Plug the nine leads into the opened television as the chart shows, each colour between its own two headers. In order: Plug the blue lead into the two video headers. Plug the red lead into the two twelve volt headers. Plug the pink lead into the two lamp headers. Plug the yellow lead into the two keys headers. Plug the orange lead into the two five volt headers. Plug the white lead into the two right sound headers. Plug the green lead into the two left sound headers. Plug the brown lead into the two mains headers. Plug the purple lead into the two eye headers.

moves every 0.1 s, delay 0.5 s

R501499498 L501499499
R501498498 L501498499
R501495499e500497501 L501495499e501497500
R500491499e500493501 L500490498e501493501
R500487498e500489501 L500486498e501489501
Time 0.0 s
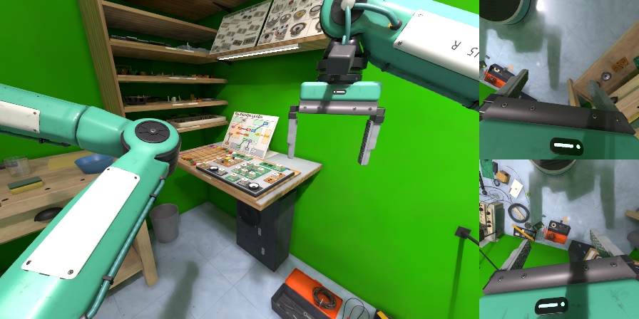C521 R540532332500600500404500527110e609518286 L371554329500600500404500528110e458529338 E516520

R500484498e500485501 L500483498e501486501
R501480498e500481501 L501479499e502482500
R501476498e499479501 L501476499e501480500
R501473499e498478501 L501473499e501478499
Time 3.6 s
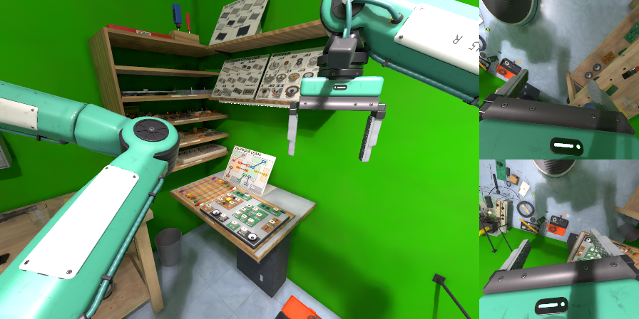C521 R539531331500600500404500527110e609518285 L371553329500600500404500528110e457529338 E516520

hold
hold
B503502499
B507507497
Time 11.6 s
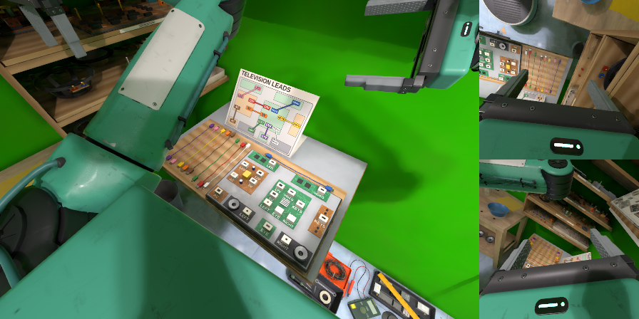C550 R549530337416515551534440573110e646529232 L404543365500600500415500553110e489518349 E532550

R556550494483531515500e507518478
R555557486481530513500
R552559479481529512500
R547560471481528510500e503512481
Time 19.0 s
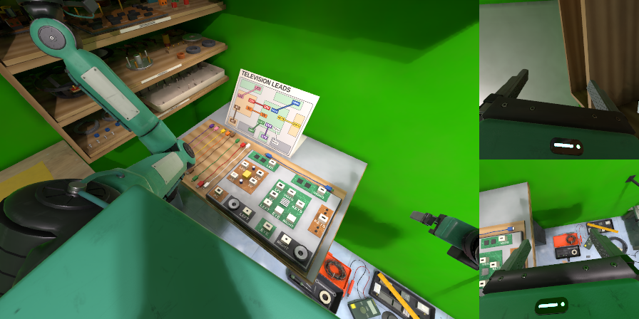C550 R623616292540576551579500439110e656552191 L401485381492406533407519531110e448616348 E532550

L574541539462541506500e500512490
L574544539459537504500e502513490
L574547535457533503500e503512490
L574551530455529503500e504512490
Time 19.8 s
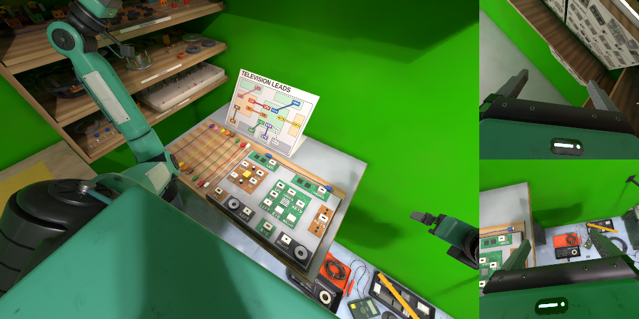C550 R623616292540576551579500439110e656552192 L449510393575443533480529594110e436623342 E532550

L581568496457515512500e495503497
L578565488464512515500e495498501
L573559481474510517500e497493506
L569551473485511517500e502489511
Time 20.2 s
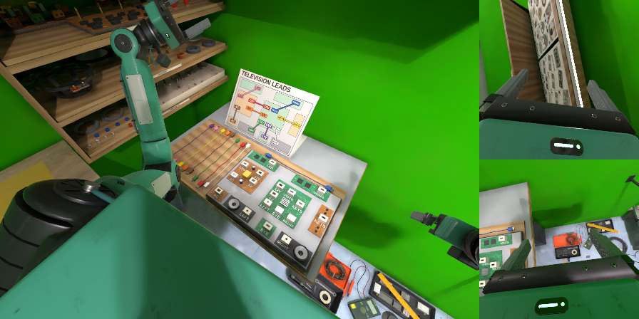C550 R623616292540576551579500439110e656552192 L482533404591469529509581557110e438627337 E532550

L566543466495513518500e509485515
L561534462504516517500e515481519
L557529459510519517500e519478522
L550526458514520516500e522476522
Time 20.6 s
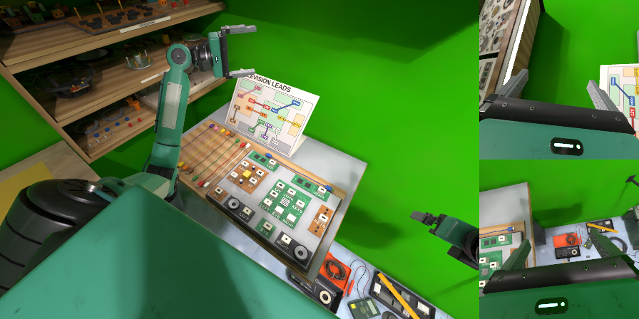C550 R623616292540576551579500439110e655552191 L516562403599500516500600497110e436629336 E532550

L544525458516521515500e523474522
L537526460516522514500e522473520
L529527463516522514500e521472519
L521528467517521514500e520471517
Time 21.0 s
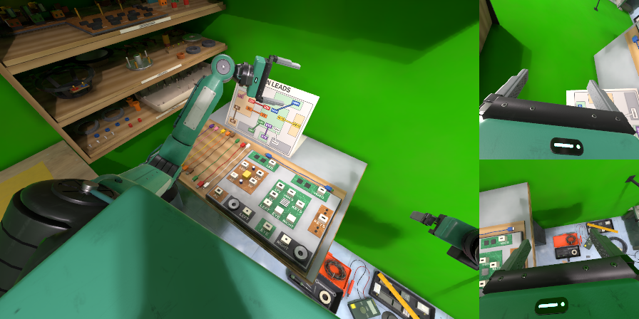C550 R623616292540576551579500439110e655552192 L541579392597524498476596487110e439623341 E532550

L514530473516520515500e519471516
L508530478515519515500e518472514
L502530482514519514500e516472513
L497528487513518514500e514470512
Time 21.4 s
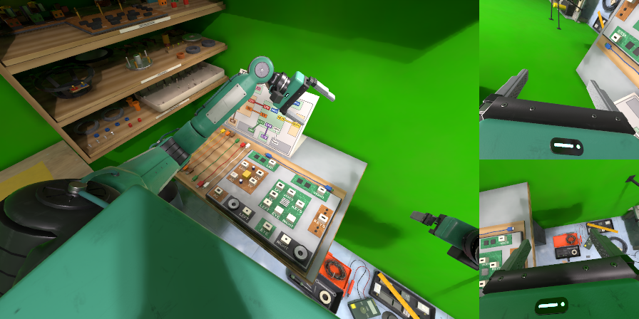C550 R623616292540576551579500439110e655552191 L563593373583551475454586521110e447613350 E532550

L492528493513517515500e514471510
L489526498513516514500e513474508
L486524502512515514500e512475507
L482521505511514514500e511473507
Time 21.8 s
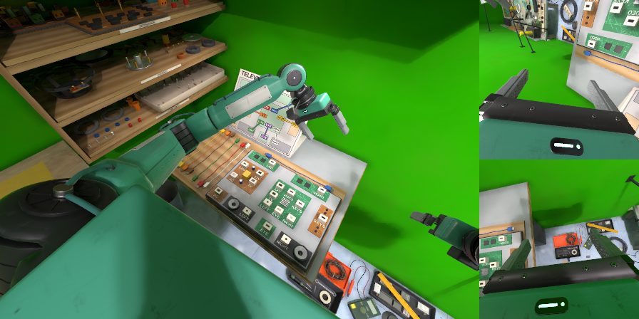C550 R623616292540576551579500439110e655552191 L571606361560574468448566555110e454601357 E532550

L480518508510513514500e510473506
L478516512509512514500e510474505
L477514514508511514500e509475504
L476511516508510513500e508477503
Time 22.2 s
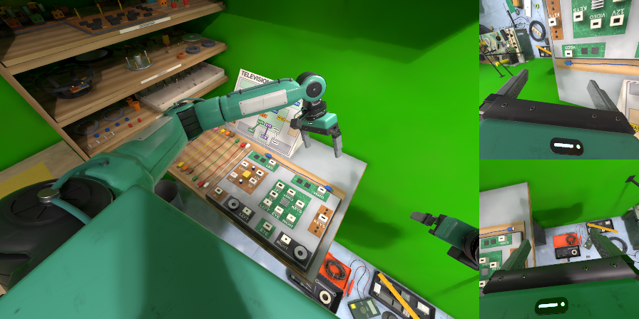C550 R622616292540576551579500439110e655552191 L569617357537588471453545576110e459589361 E532550

L476508517507509513500e507478502
L475506519507508513500e506480501
L475504519506507512500e506481501
L476501519505506511500e506481501
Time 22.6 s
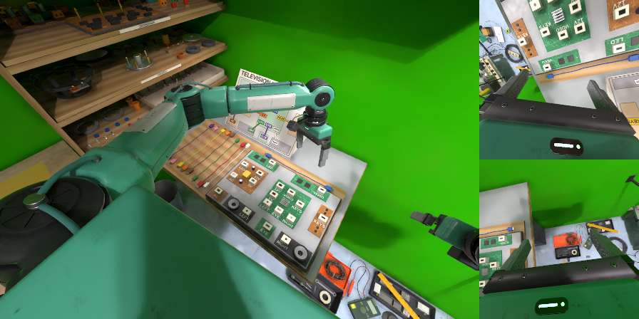C550 R622616292540576551579500439110e655552191 L561628361509598482465521591110e462578364 E532550

L477500519505506511500e505482500
Re500501502 L478498518505505511500e506484500
L479498517505505510500e506484500
L481497516504504509500e505487499
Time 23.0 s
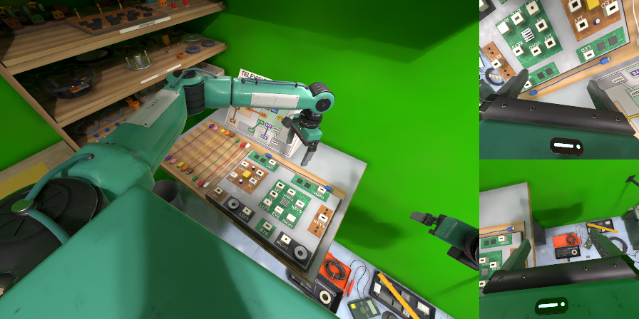C550 R622616292540576551579500439110e655552191 L550632369488599492476504597110e464568365 E532550

L483495516504503508500e506489499
L483496514504503507500e505489499
L484496512503503506500e503490499
L486495511503502506500e505493499
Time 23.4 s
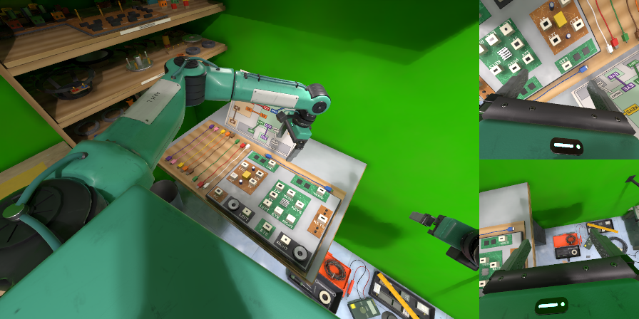C550 R622616292540576551579500439110e655553191 L541633377471596501484494599110e466560365 E532550

L488495510503501505500e505494499
L490496508502501504500e505495499
L492496507501501503500e504496499
L493497505501501503500e504498499
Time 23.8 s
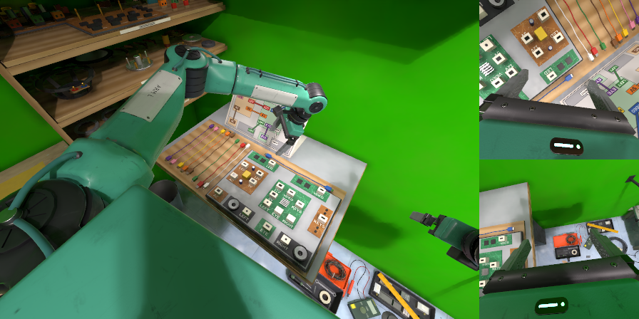C550 R622616292540576551579500439110e655553191 L534632384460591509491487599110e467554365 E532550

L495498503501501502500e503498499
L497499501
L498499500
hold
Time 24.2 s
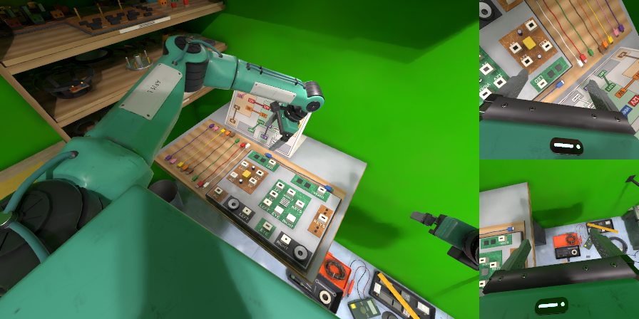C550 R622616292540576551579500439110e655552191 L529630388454588513494483598110e467550365 E532550

hold
hold
hold
hold
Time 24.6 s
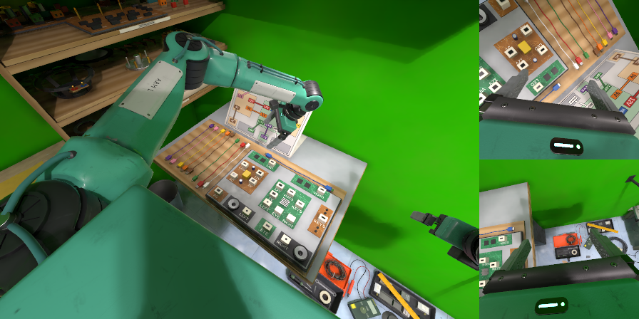C550 R622616292540576551579500439110e655552191 L527629390451586514496481598110e468549365 E532550

L498498499
hold
L498499499
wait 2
L503508502500505503486
L507518505499511506462
L511529506498516509500
L513536508498520511460
